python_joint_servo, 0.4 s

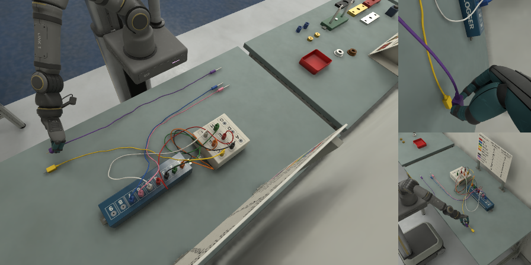R joints 96 39 34 103 -110 -6 29, 315 -478 66, -4 -53 -85, 100 -8 0, 5, tips 13 27 104, 13 52 105, 6 38 52. Torso joints 578. Base. Camera 804 -329 747, -33 36 -87, 62 78 10
arm.servo_j([1.667, 0.689, 0.591, 1.797, -1.919, -0.098, 0.515])
arm.gripper.move(0.005)
arm.move_thumb(0.013, 0.027, 0.104)
arm.move_index(0.013, 0.052, 0.105)
arm.move_middle(0.006, 0.038, 0.052)
torso.move(0.578)
base.move(0.000, 0.000, 0.000)

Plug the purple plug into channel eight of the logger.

arm.servo_j([1.101, 0.620, -0.037, 1.557, -2.262, -0.484, 1.403])
arm.gripper.move(0.000)
arm.move_thumb(0.013, 0.035, 0.102)
arm.move_index(0.014, 0.043, 0.103)
arm.move_middle(0.006, 0.037, 0.053)
